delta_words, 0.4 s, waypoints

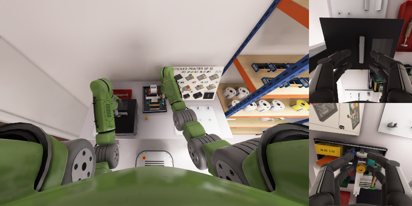R 75 715 481, 0 100 0, 22 0 -97, 31, tips 18 -24 147, 18 24 147, -18 24 147, -18 -24 147. L -251 640 309, 0 100 0, 0 0 100, 46, tips 18 31 147, 18 -31 147, -18 -31 146, -18 31 147. Base. Head 0 60. Camera 827, 0 87 50, 100 0 0

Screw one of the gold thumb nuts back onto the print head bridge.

R left 4 away 7 ccw 26 open 1i500500500m500500500r500500500 L right 0 open 1t500499500i500500499m500500500r500500500 B500500500
